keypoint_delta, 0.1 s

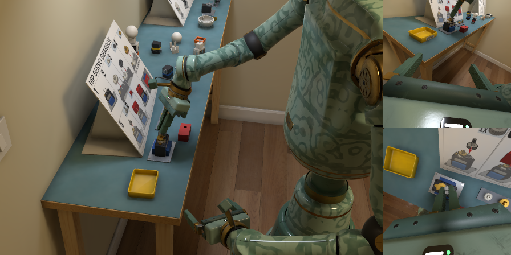R -68 898 1201, -37 91 -18, -43 0 90, 9. L 68 930 893, -40 29 87, 91 4 41, 110. Base. Camera 982, 1 60 80, 100 -2 0

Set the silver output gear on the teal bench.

R500498500496501508503501492 L500500500
